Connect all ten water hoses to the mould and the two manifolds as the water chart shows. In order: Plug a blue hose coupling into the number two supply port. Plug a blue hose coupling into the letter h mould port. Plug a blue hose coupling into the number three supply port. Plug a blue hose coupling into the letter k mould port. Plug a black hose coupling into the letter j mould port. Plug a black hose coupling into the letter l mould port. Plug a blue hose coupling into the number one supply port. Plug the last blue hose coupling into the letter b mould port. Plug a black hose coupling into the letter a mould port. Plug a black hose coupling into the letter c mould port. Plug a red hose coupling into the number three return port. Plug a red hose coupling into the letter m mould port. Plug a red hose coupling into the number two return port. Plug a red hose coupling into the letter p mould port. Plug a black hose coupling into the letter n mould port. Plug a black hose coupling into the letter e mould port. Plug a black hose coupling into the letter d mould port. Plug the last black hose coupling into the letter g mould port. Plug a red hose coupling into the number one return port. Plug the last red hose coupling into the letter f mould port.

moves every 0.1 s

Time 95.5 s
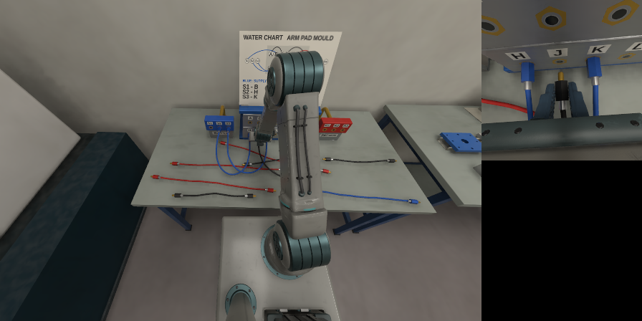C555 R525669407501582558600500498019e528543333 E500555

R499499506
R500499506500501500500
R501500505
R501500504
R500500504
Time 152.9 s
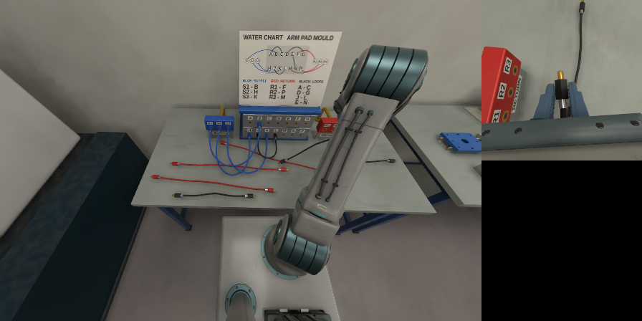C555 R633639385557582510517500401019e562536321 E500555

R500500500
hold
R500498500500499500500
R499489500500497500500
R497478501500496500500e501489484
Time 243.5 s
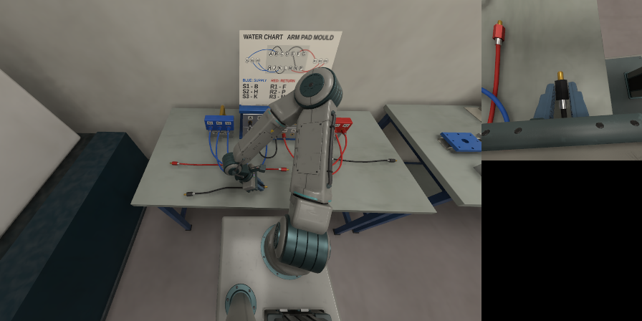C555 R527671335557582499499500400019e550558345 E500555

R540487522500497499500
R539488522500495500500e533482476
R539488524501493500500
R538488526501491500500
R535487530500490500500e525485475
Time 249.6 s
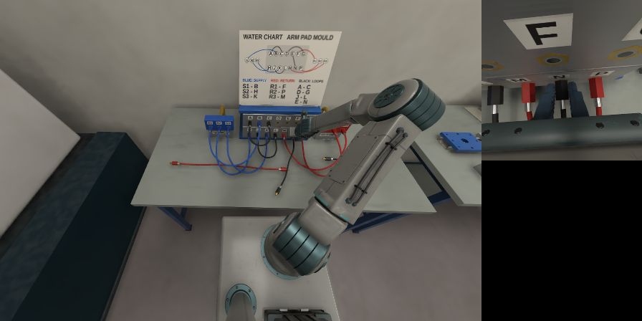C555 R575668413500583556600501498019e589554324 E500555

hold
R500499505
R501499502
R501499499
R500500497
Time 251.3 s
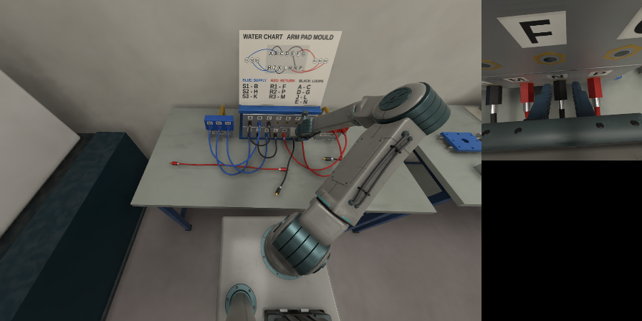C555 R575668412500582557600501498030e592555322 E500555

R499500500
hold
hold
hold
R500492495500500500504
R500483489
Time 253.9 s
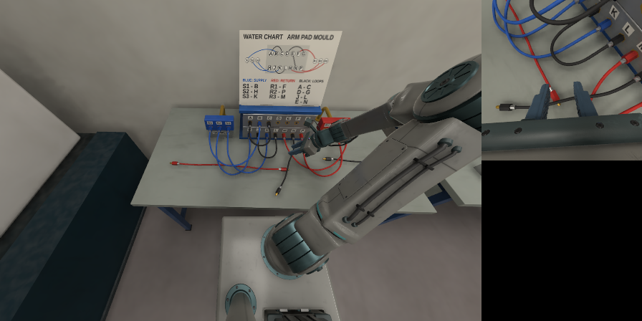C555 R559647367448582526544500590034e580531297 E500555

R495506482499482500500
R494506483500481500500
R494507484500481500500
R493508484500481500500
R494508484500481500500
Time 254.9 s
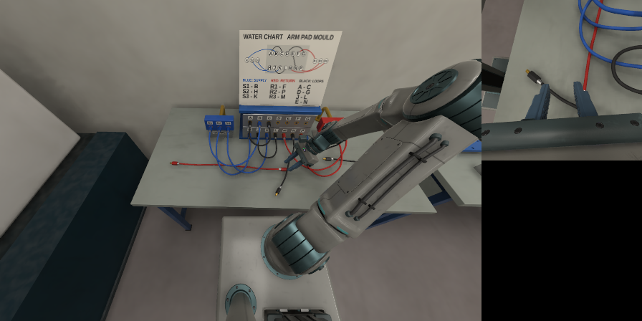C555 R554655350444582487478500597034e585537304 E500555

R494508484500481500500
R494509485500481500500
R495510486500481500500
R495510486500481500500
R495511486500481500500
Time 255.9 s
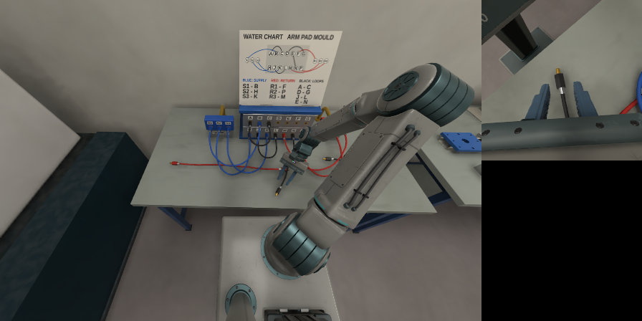C555 R549665336465582455421500562034e583543317 E500555

R497508493500489500500
R498505496500493500500
R499502498500496500500
hold
R500500500
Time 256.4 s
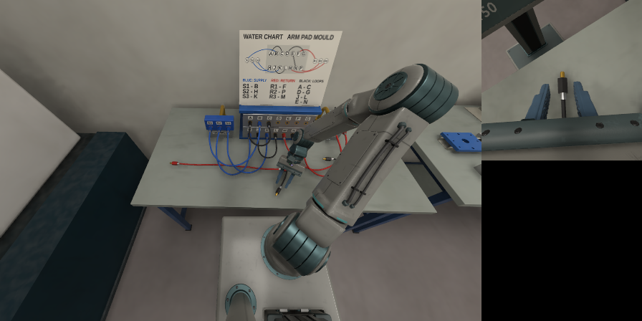C555 R548668334470582451414500551034e582545320 E500555

hold
R500501500500500499503
R499504499502501498500
R497509497504502498496
R496514495505502497500
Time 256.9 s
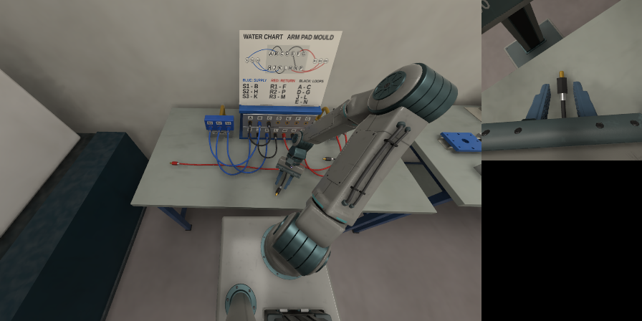C555 R547670333472584454415500553033e581544320 E500555

R496519494504501497500
R497520495503501498500
R498518496
R498513497
R498509498
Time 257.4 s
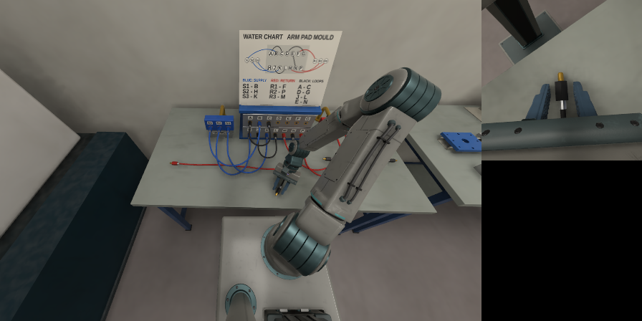C555 R545679331473586457416501554033e581548324 E500555

R500505500
hold
R500500500
R500500499500500500467
hold
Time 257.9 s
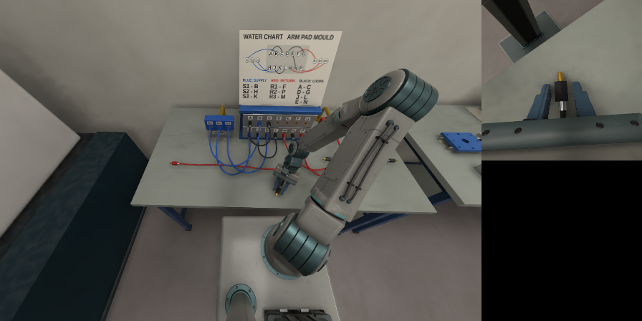C555 R546680331473586457416500554020e582549325 E500555

R500500500
hold
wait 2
R496492503499504501500
R492483505498508501500
R489473509498513502500
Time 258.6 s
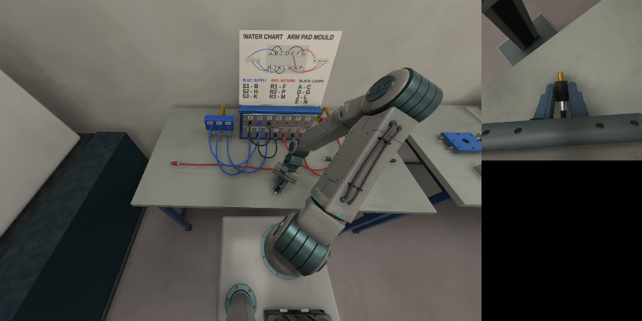C555 R544677332470586458419501559019e582548323 E500555

R488468511498516502500
R490470514498519502500
R491475515499519502500
R492479517499519502500e497488485
R493481517499519502500
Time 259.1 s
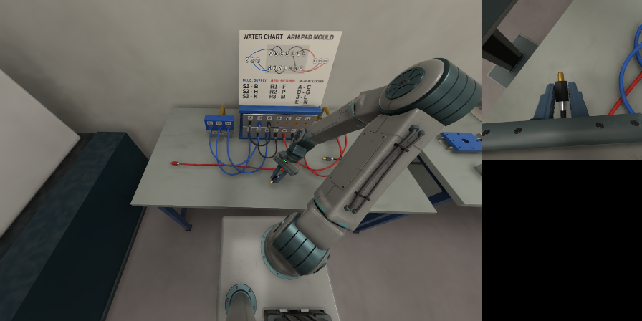C555 R538663339456583468442500581019e581539313 E500555

R493483518499519501500
R494485519500520501500
R495486521500520501500
R495487521500519501500
R496487521500519501500
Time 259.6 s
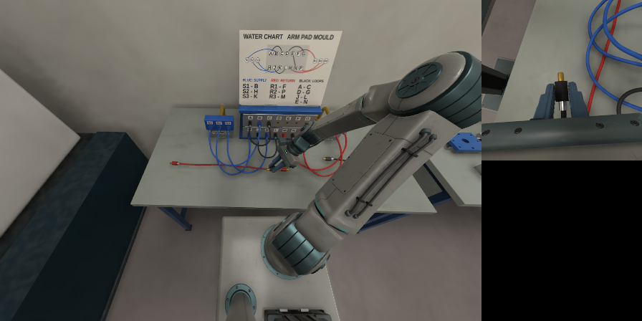C555 R535655349445582484474501596019e579535308 E500555

R498488520500519501500
R500489519500519501500
R501490519501519500500
R502491519501519500500
R504492518500519500500
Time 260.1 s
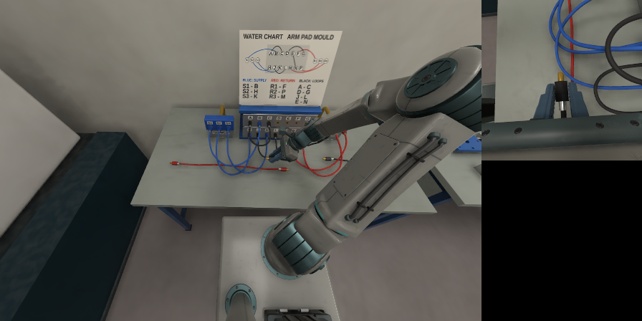C555 R535649359443582504508500600019e578532303 E500555

R505492517500519500500
R506491517500519500500
R507491516501519500500
R508492516501519500500
R509494516500519500500
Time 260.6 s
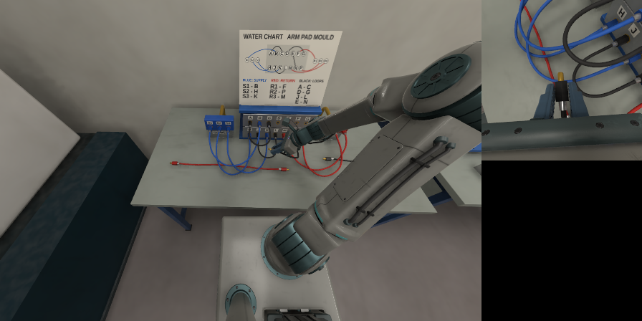C555 R538645368447582524542500591019e575528299 E500555

R510495516500519500500
R510495517500519500500
R510495517500519500500
R510496517500519499500
R511497517500519499500
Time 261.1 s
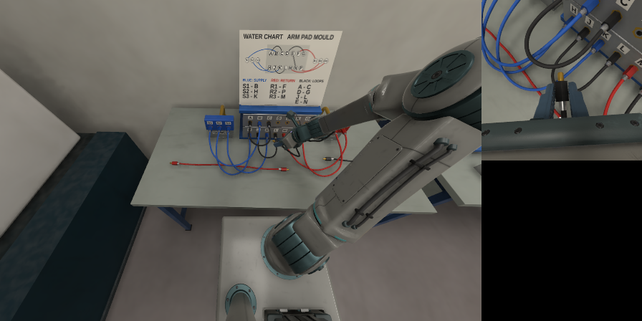C555 R543642376459582540570501571019e572527297 E500555

R512497518501519500500
R512498519501520500500
R513500520500520500500
R513502521500519500500
R515504521500519499500
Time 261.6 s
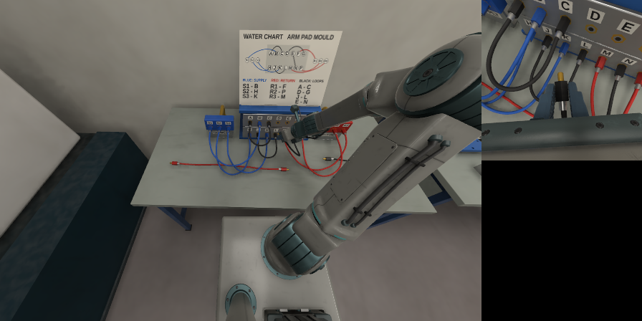C555 R550642387475582552590501543019e571527299 E500555

R517505522500519499500
R517507523500519500500
R518509523500519500500
R518509522500517500500
R516508519500515499500e501509517
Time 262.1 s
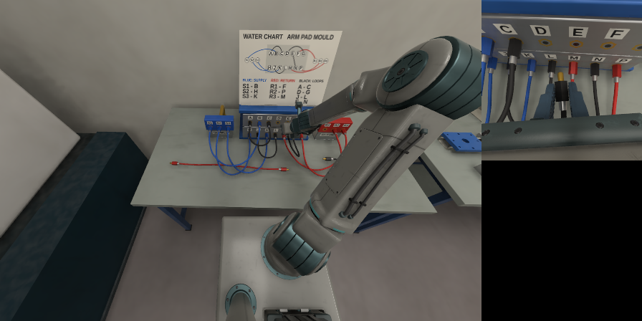C555 R558646398493582557599501511019e570531308 E500555

R513506515500512499500
R510504510500508500500
R505502505501504500500
hold
hold
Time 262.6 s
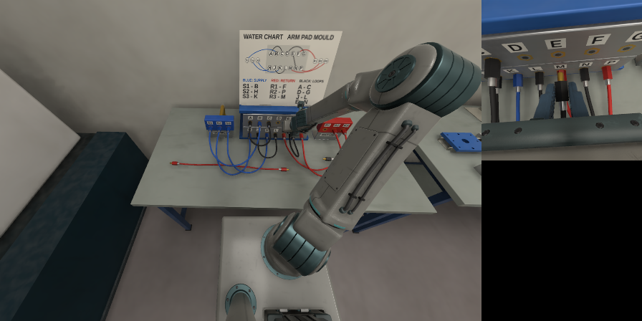C555 R563648403501582558600500497019e572534312 E500555

hold
hold
R500499502499499500500
R500498504
R498497505
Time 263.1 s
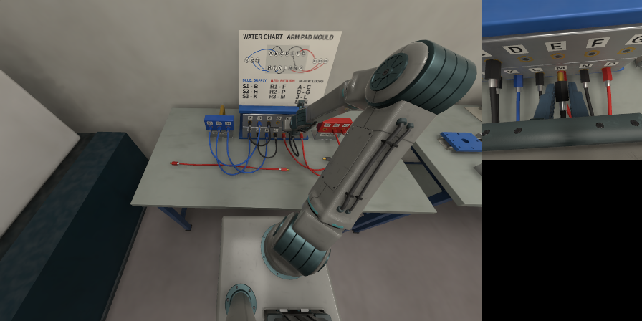C555 R562648404501582557600501498019e569533313 E500555

R499497505
R500497506
R500498507
R500500506
R501500506
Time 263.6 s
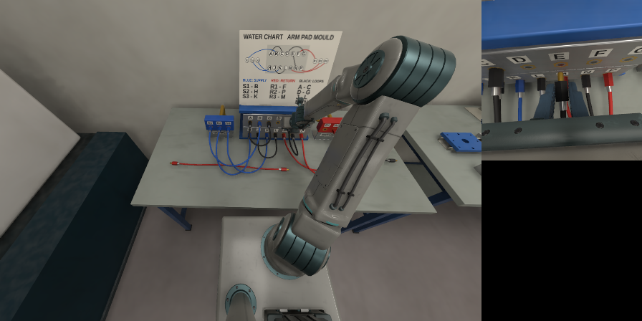C555 R562647407501582557600501498019e563532315 E500555

R501501505
R500500504
R500500504
R501500504e485499505
R500500504e480499506
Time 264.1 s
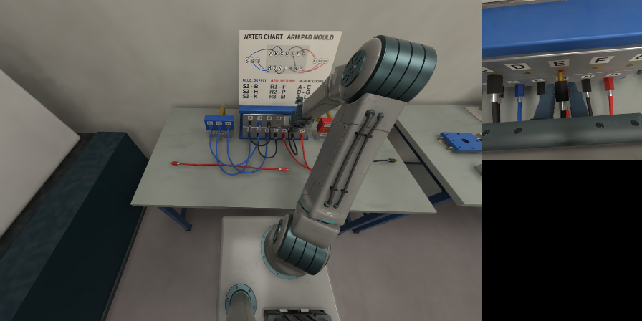C555 R562647409501582557600501498019e558533318 E500555

R500499504e482499505
R500499503
R501499504
R500499505
R500498506
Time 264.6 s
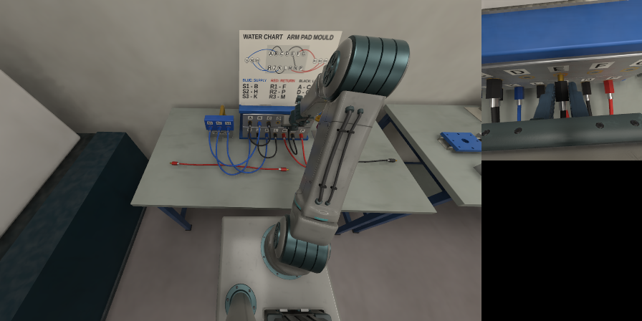C555 R562647410501582557600500498019e551533320 E500555

R500499506
R500499508
R499499508
R499499508
R499499510
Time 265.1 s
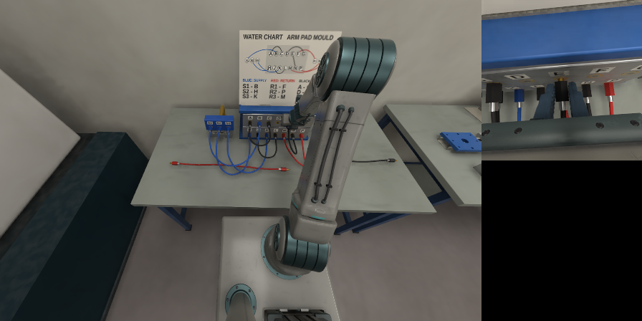C555 R562647412501582557600500498019e548533323 E500555

R499499511
R500499512
R500499510
hold
hold
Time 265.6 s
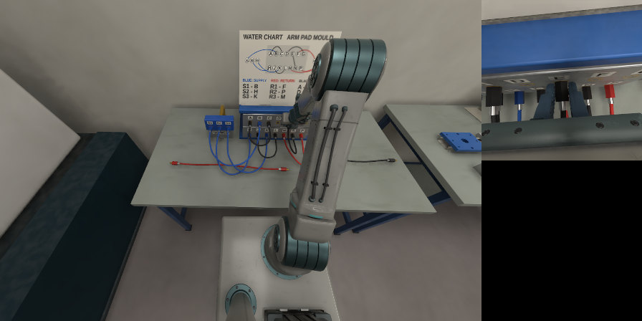C555 R562647414501583556600501498019e546534324 E500555

R499499505
R499498502
R500498499
R500498497
R500498496
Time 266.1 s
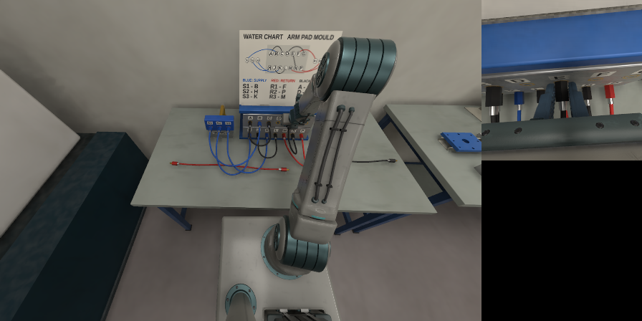C555 R563647413501582557600500498019e549533322 E500555

hold
hold
hold
R500498496
hold
hold
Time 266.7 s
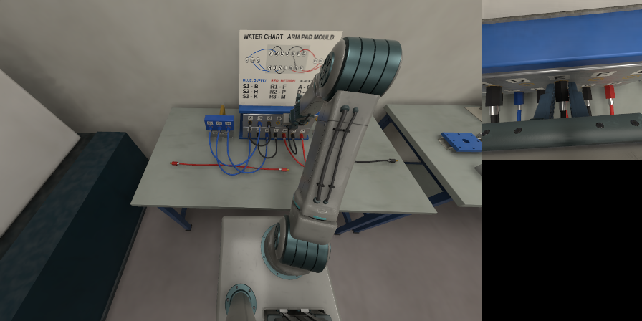C555 R563647413501582557600500498019e550533321 E500555

R500498498500500500514
R500498499500500500511
R500498500
hold
hold
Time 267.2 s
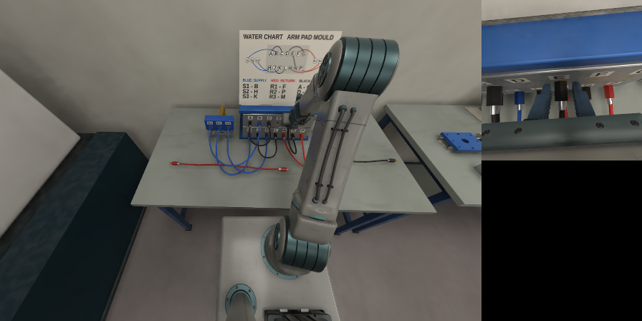C555 R563647413501582557600500498030e549533322 E500555

hold
hold
R499500500
hold
R499500500
R500500500
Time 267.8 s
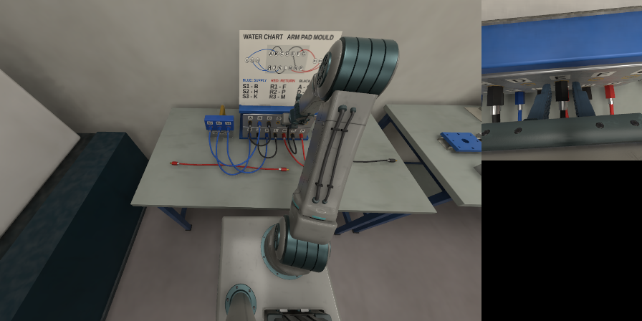C555 R562647413501582557600500498030e549533322 E500555

R501499499500500500504
R500492495
R500483489
R501473480
R506469473500502500500
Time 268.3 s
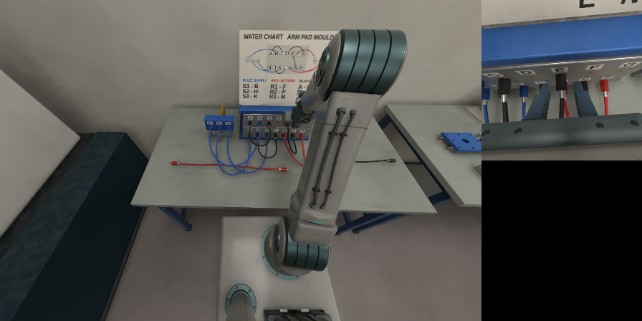C555 R563638407501582557600500498034e545529316 E500555

R520473473500505500500
R534480476500508500500
R544488480499510500500
R547492482499511500500
R548494485500512500500
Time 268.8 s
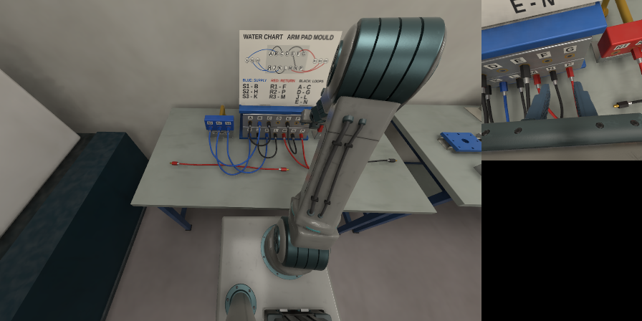C555 R582630396510582556598501482034e544523306 E500555

R549496487500512500500e505501502
R549498487500512500500
R548499488500512499500
R549500488500513499500
R550502488500513500500
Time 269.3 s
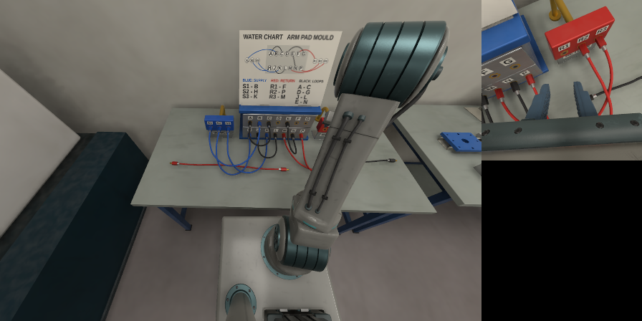C555 R608629389523582553592500460034e548525308 E500555

R549503488500513500500
R549503488500513500500
R549505488500513500500
R550507489500514500500e511514520
R550507490500514499500
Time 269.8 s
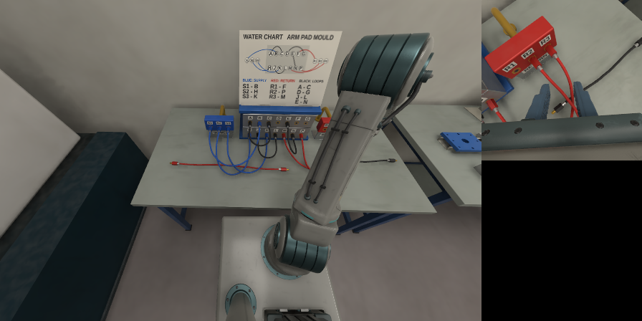C555 R634632383534582546580501439034e555530315 E500555

R548507492500514499500
R548509491500514500500
R549510491500514500500
R548511492500514499500
R547511494500515499500
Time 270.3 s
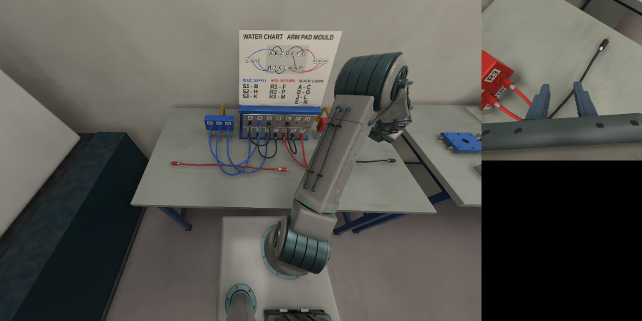C555 R659637379545582536562500421034e563541327 E500555

R547512495500515500500
R547513497500515500500e516539528
R546517497500515499500
R543522498500515499500
R541527498500515499500
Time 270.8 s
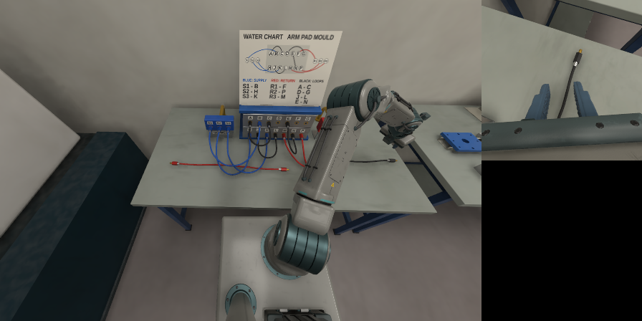C555 R681645377552582523540500409034e573562341 E500555

R539530498500514499500
R536533499501513500500
R535533499501513500500
R531531499500512499500
R526527500500510499500
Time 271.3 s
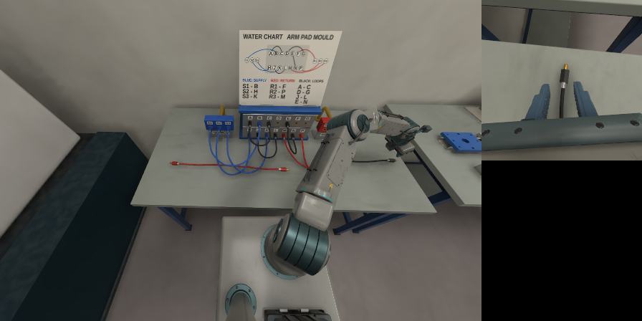C555 R701663377556582509515500401034e586589345 E500555

R520520500501508499500
R515514500500505500500
R507507501500502500500
hold
hold
